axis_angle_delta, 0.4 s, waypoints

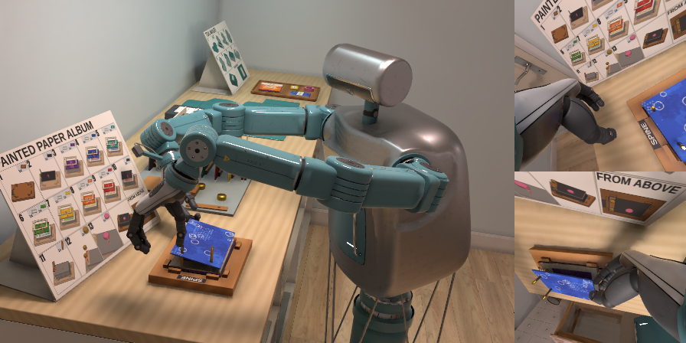R 591 42 82, -34 93 -12, -2 -13 -99, 13, tips 15 33 124, 21 61 125, 4 61 125. L 703 261 121, -19 6 -98, -93 30 20, 50, tips 15 -14 124, 21 -79 125, 4 -79 125. Base. Camera 933 1384 717, -32 -88 -35, -95 31 9

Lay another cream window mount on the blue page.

right position: -5.5 -13.2 7.0; rotation: -0.42 -0.90 0.09 21.4; gripper: 1.4; thumb: 0.0 -0.1 0.0; index: 0.0 0.1 0.0; middle: 0.0 0.1 0.0
left position: 0.0 0.0 0.0; thumb: 0.0 0.0 0.0; index: 0.0 0.0 0.0; middle: 0.0 0.0 0.0
